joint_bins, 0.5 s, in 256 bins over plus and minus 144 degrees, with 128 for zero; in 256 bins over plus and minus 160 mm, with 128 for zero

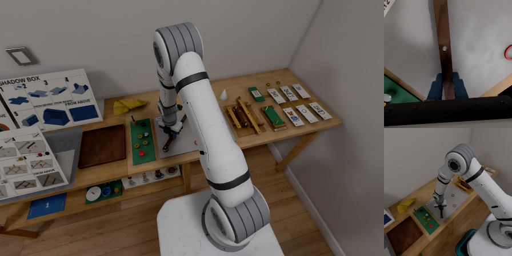R joints -13 46 113 -1 20 53, 526 109 40, 0 0 -100, -63 -78 1, 19. Torso joints 580. Base. Head -14 53. Camera -4 132 803, 58 -14 -80, -24 -97 0

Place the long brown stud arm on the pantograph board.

128 129 128 128 127 128 0 128 128 128 128 128 128
